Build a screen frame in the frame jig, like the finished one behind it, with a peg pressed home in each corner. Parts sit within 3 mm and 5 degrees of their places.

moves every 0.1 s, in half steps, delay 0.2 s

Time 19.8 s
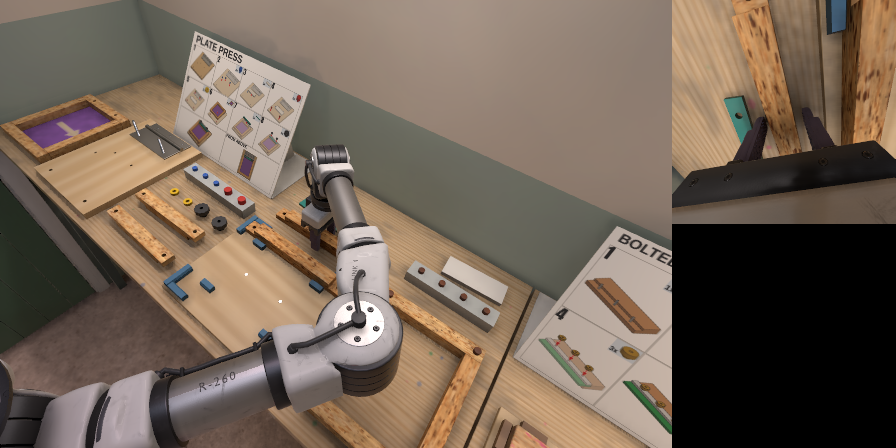C548 R507659377500600500440500420049e516592287

R500500500500500500460
R500500500500500500467
hold
hold
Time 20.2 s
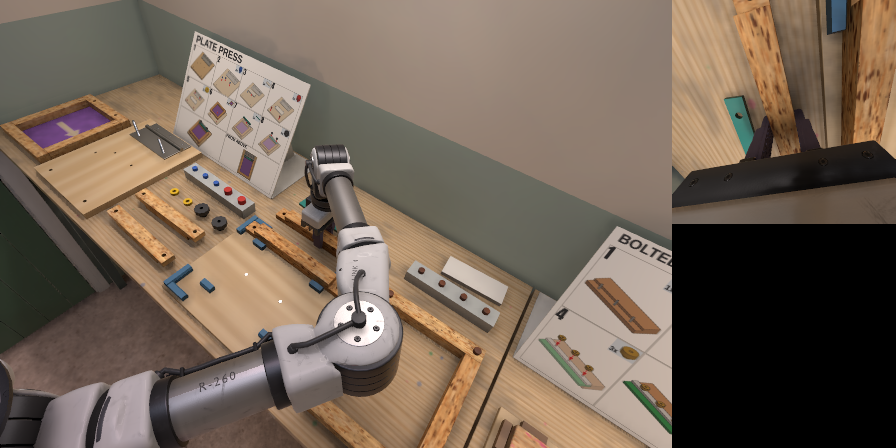C548 R507659377500600500440500420029e516592287

hold
R500480500
R497458500
R496436496
R492430488
R479436470
R463448455
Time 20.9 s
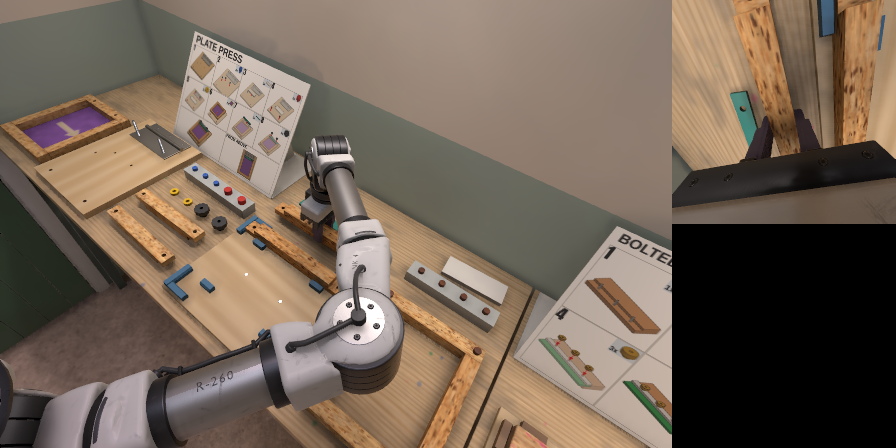C548 R507649376500600500440500420029e515586286

R452466441
R449480436
R445492432
R442496431
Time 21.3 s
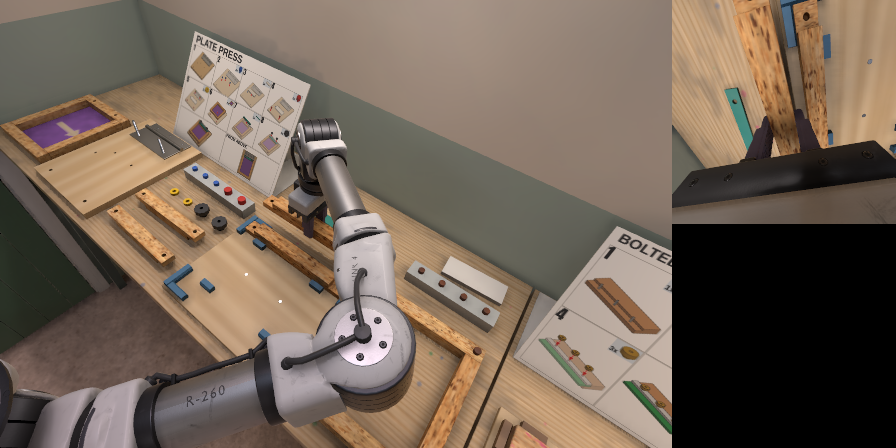C548 R499640367500600501440501420029e517581276

R443498430
R443500430
R442502431
R442502434
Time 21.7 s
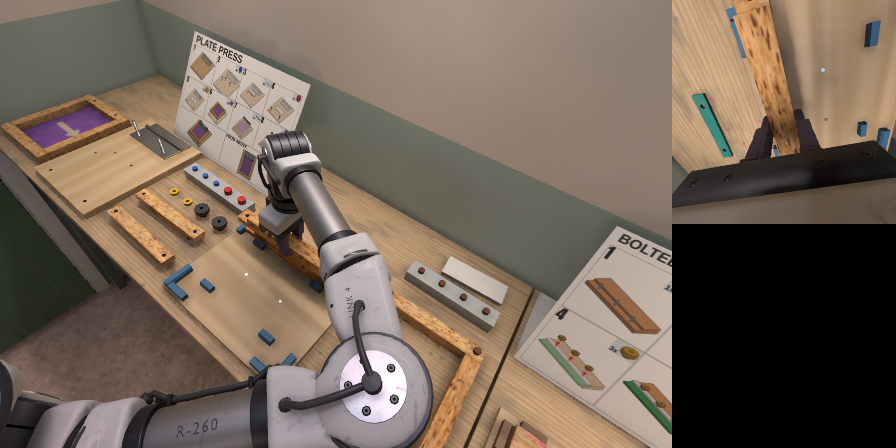C548 R487639353500600500440501420029e517578266

R443502436499502501500
R444502437
R450500440
R455500444
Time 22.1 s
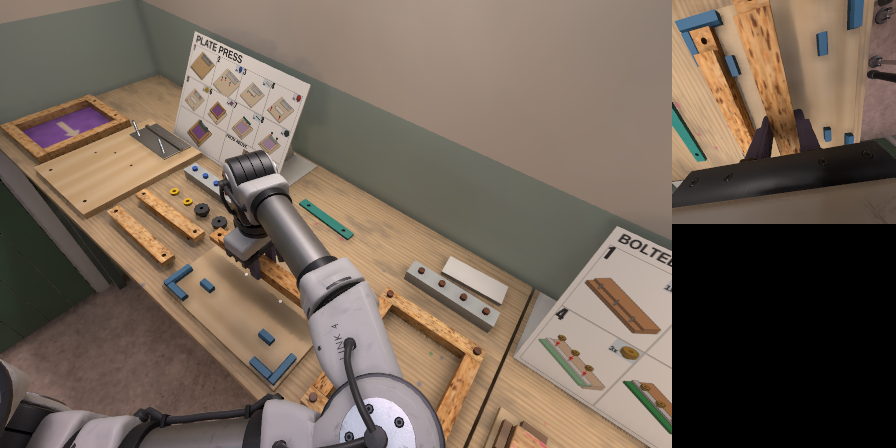C548 R475640339500600500439500421029e517576258

R459500451500502500500
R461498457
R468498467
R476498476
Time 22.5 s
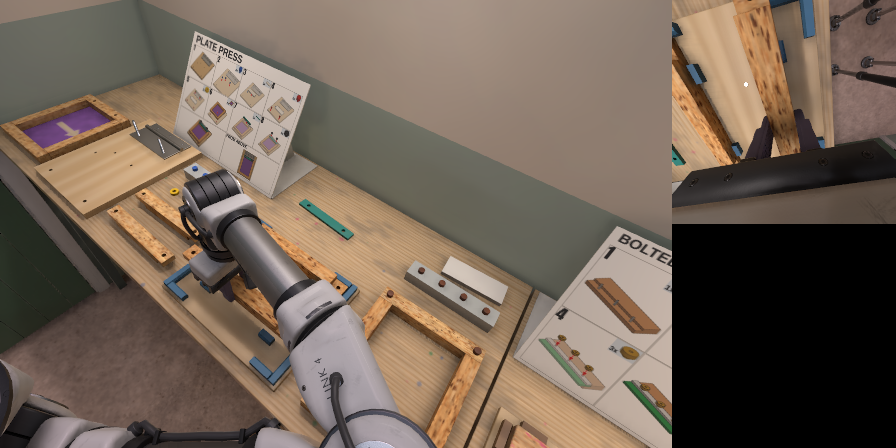C548 R466640328500600500439500421029e516575253

R487500485
R495500494
hold
R499500501
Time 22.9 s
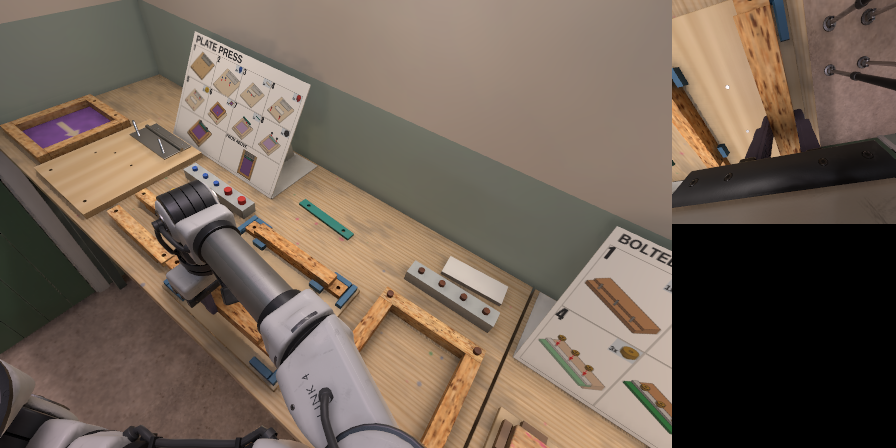C548 R462640324500600500439500421029e516574251

hold
hold
hold
R501504501
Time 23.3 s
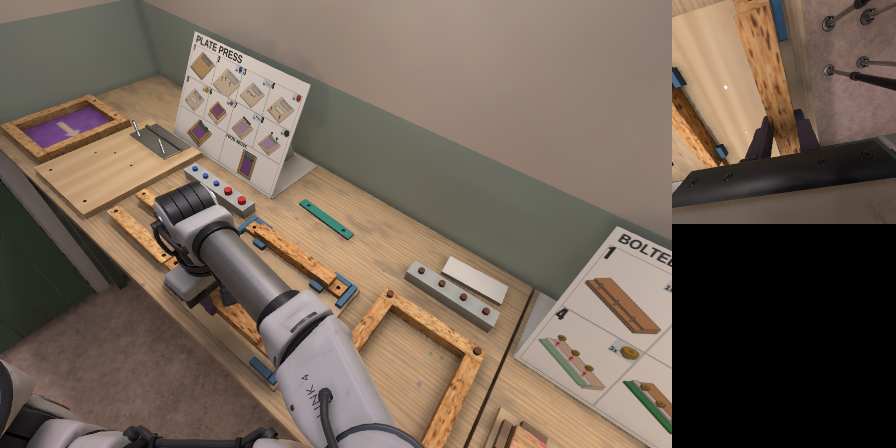C548 R462640323500600500439500421029e516574252

R501508501
R501512501
R499512501
R497512500
R499512501
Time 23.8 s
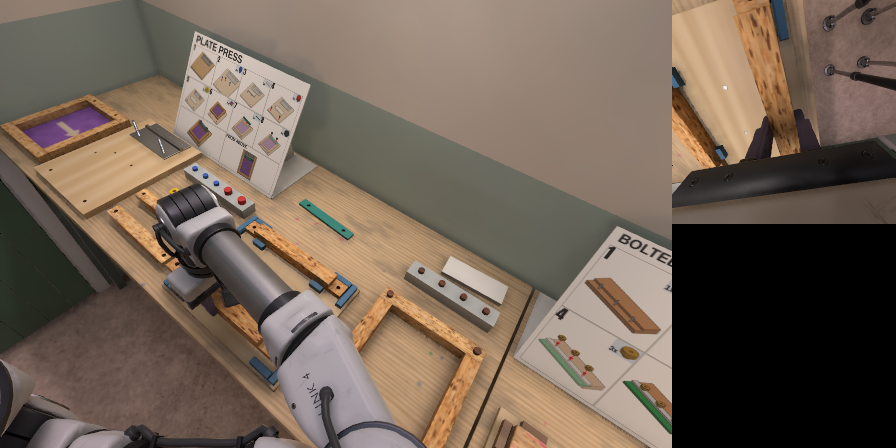C548 R462642324500600500439500421029e516575252

R501512501
R501510501
R499510501
R499508501
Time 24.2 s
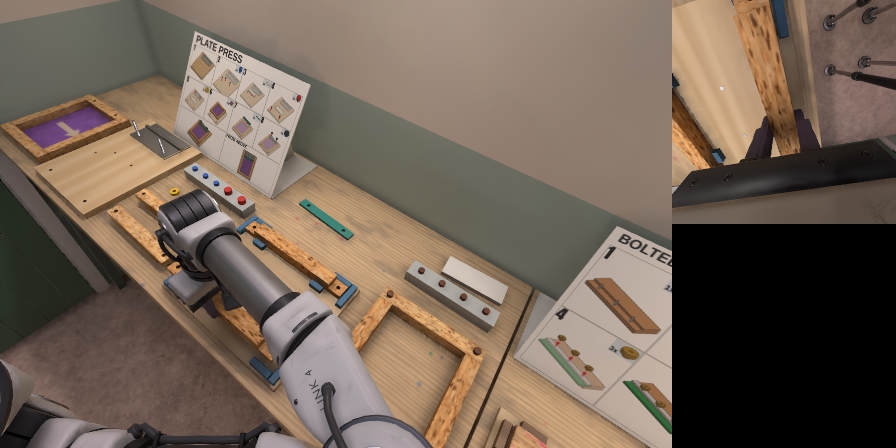C548 R462645324500600500439500421029e517576253

R499510501
R500510500
R500510500
R500510500
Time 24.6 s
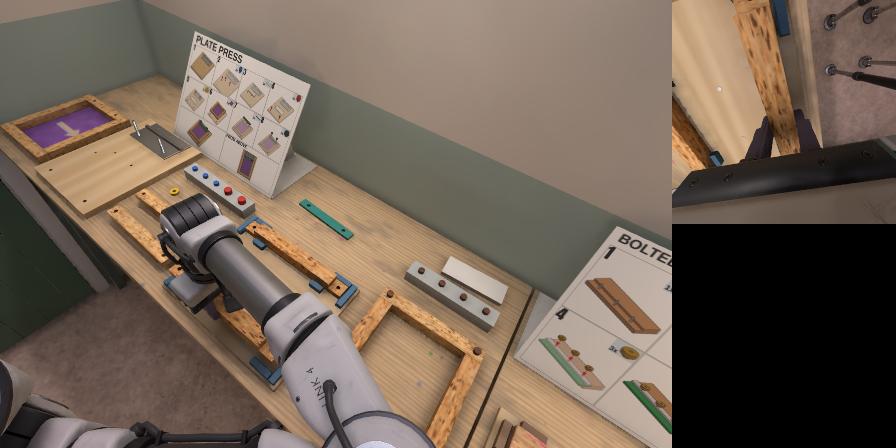C548 R461647324500600500439500421029e517577254

R500510500
R501510499
R501510499
R499510499
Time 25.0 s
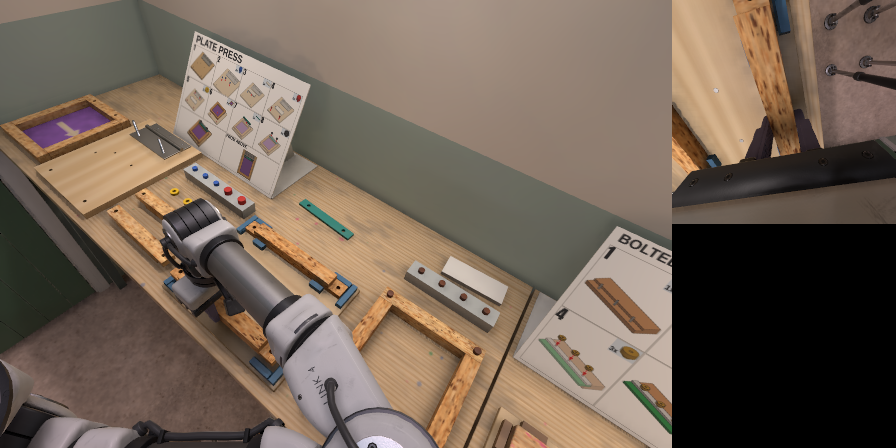C548 R462649324500600500439500421029e517578254

R497510500
R499512501
R501512501
R501510501
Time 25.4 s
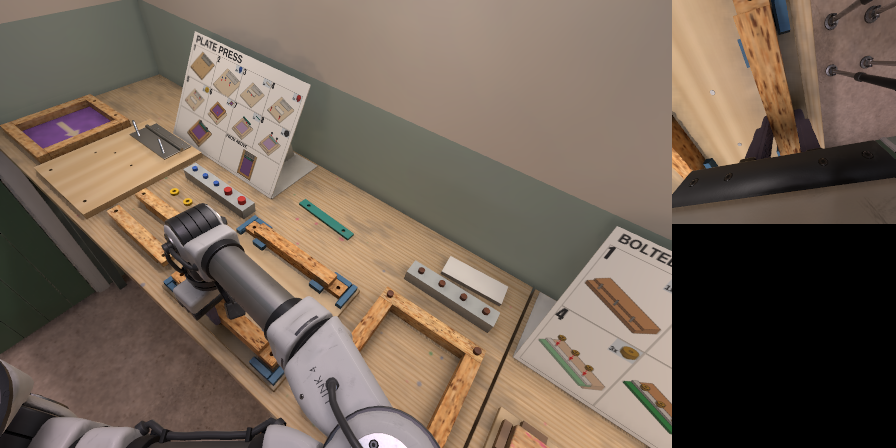C548 R461651324500600500439500421029e517578255

R500508500
R500510500
R499514501
R499514501
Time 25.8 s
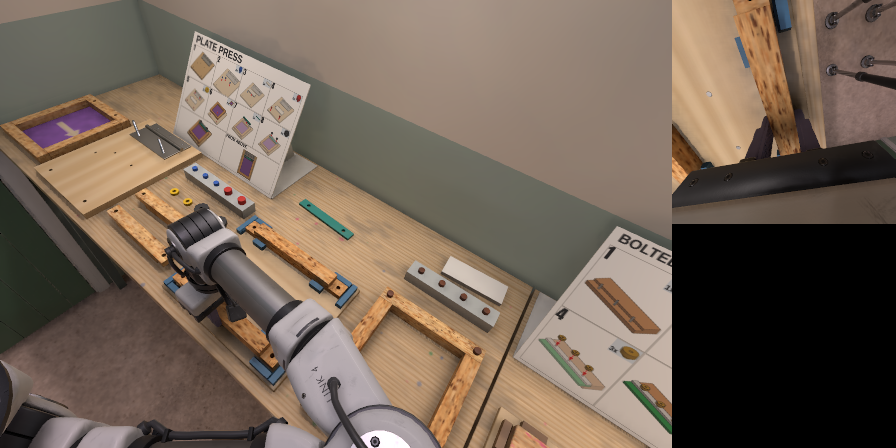C548 R462653324500600501438500421029e518580255

R500500500500500500500
hold
hold
hold
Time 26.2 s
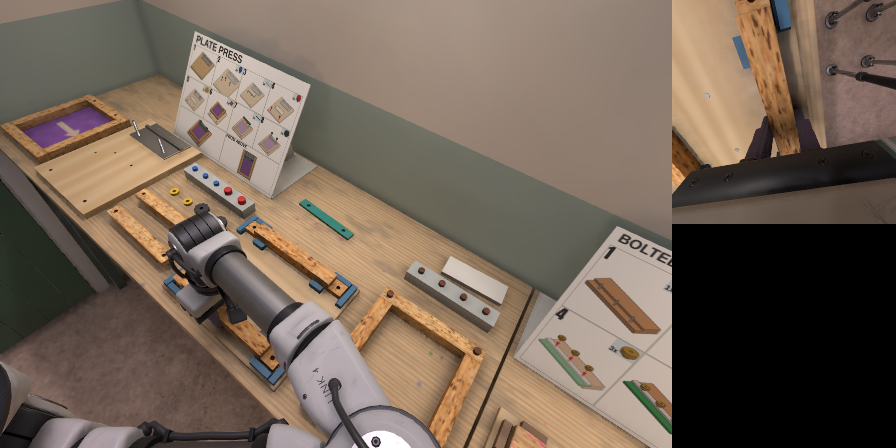C548 R462654324500600500438500421029e518580255

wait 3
R500500500
R501500499
R501502499
hold
R500504500
hold
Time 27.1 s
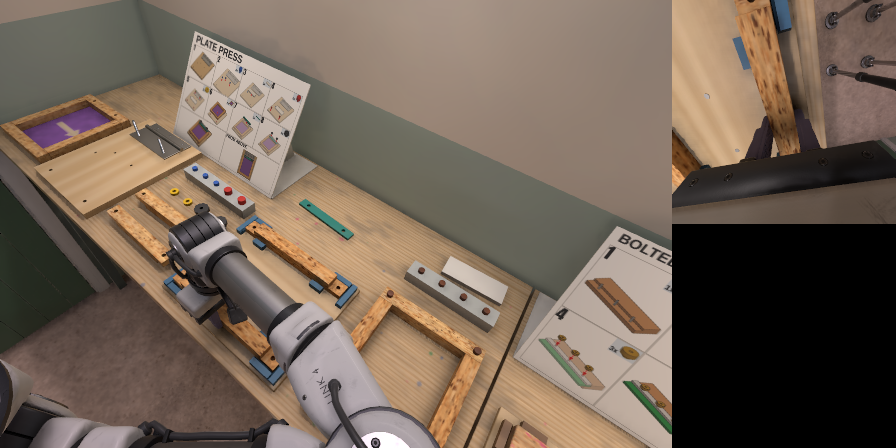C548 R462654324500600500439500421029e518580255

R500504500
hold
R500504500
hold
hold
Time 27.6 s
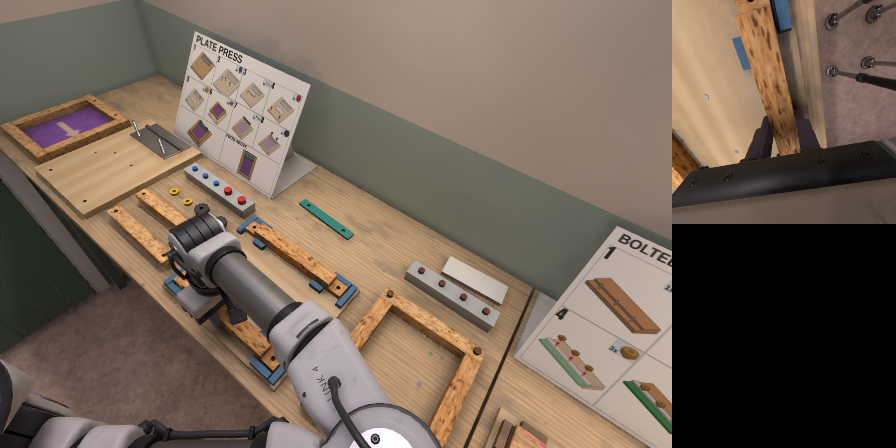C548 R462655324500600500439500421029e518580255

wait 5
R497502500
hold
hold
hold
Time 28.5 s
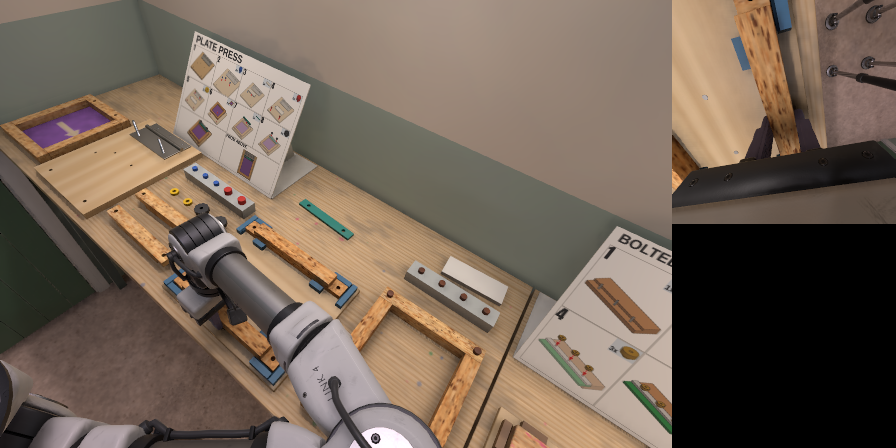C548 R462655324500600500439500421029e518580255

R497502500501500501523
hold
hold
R500500500
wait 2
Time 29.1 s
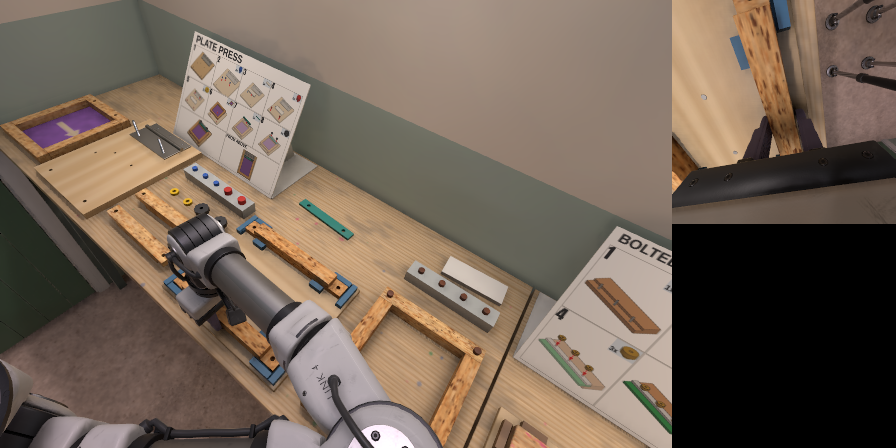C548 R461656324500600500439500421048e518580255

hold
hold
R500478500
R499456501
